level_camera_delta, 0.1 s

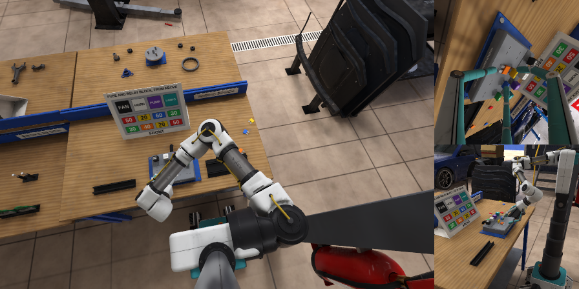R -263 1039 281, -14 74 65, -14 -67 73, 54, tips 0 -33 199, 29 17 200, -29 16 199. Base. Camera 1137, 0 91 41, 100 0 0

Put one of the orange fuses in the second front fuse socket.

R500494506481500495495t500501500i497498499m502499500 B500500500
